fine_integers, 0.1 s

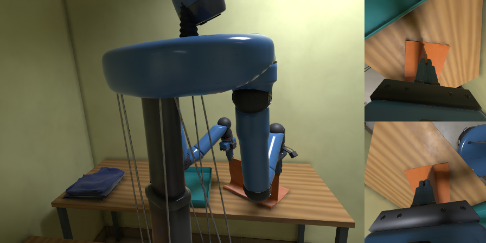R 475 -111 192, 21 2 -98, -98 -1 -21, 3. L 451 166 183, 21 -1 -98, 98 2 21, 3. Base. Camera -526 -614 746, 61 75 -25, 76 -64 -7
47522,-11085,19167,-21096,20877,-2058,264,45122,16566,18324,20901,21200,2114,313,0,0,0

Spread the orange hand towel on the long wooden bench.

46204,-11135,20132,-21010,20764,-2421,0,43707,16610,19188,20754,21050,2364,38,-1,26,-6
